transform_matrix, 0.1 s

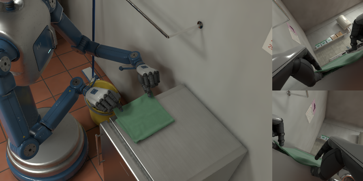R 594 -76 880, 80 -23 -55, 45 -38 81, 21, tips 21 30 177, 23 81 178, 9 62 105, -14 57 94, -30 55 85. L 739 71 883, 44 -71 -55, -38 40 -83, 0, tips 19 -46 176, 25 -66 176, 9 -64 89, -14 -61 80, -32 -59 73. Camera 846 -1044 2176, -11 65 -75, 98 22 4
right matrix: 0.394 0.449 0.802 0.594 0.896 -0.381 -0.227 -0.076 0.204 0.808 -0.552 0.880; gripper: 0.021; thumb: 0.021 0.030 0.177; index: 0.023 0.081 0.178; middle: 0.009 0.062 0.105; ring: -0.014 0.057 0.094; little: -0.030 0.055 0.085
left matrix: -0.814 -0.383 0.436 0.739 -0.572 0.403 -0.714 0.071 0.098 -0.831 -0.547 0.883; gripper: 0.000; thumb: 0.019 -0.046 0.176; index: 0.025 -0.066 0.176; middle: 0.009 -0.064 0.089; ring: -0.014 -0.061 0.080; little: -0.032 -0.059 0.073

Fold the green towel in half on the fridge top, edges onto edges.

right matrix: 0.393 0.448 0.803 0.592 0.896 -0.382 -0.226 -0.075 0.206 0.808 -0.551 0.878; gripper: 0.019; index: 0.023 0.076 0.178; middle: 0.009 0.062 0.106
left thumb: 0.024 -0.070 0.168; index: 0.029 -0.043 0.165; ring: -0.015 -0.061 0.080; little: -0.031 -0.059 0.073
